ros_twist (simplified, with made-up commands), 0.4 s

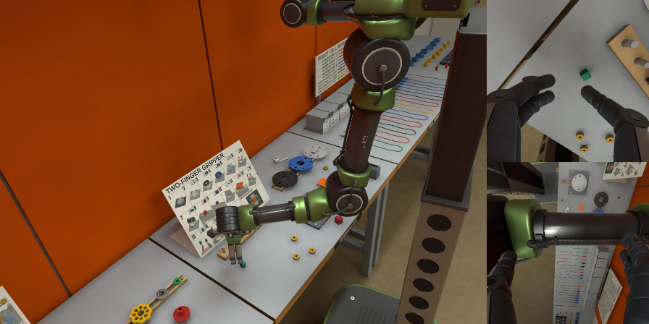R 240 -242 1651, 0 0 -100, 100 0 0, 126, tips 0 -75 146, 12 74 147, -12 74 147. L 453 332 907, 0 0 -100, 50 -87 0, 32, tips 0 25 146, 12 -24 146, -12 -24 146. Base. Camera -85 1050 1883, 45 -70 -56, -87 -49 -10

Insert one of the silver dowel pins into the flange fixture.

right_twist: {linear: {x: 0.000, y: 0.001, z: 0.000}, angular: {x: 0.00, y: 0.00, z: 0.00}}
right_gripper: {position: 0.126}
right_thumb: {thumb_x: 0.000, thumb_y: 0.000, thumb_z: 0.000}
right_index: {index_x: 0.000, index_y: 0.000, index_z: 0.000}
right_middle: {middle_x: 0.000, middle_y: 0.000, middle_z: 0.000}
left_twist: {linear: {x: 0.000, y: 0.000, z: 0.000}, angular: {x: 0.00, y: 0.00, z: 0.00}}
left_gripper: {position: 0.032}
left_thumb: {thumb_x: 0.000, thumb_y: 0.000, thumb_z: 0.000}
left_index: {index_x: 0.000, index_y: 0.000, index_z: 0.000}
left_middle: {middle_x: 0.000, middle_y: 0.000, middle_z: 0.000}
cmd_vel: {linear: {x: 0.046, y: 0.064}, angular: {z: -0.384}}
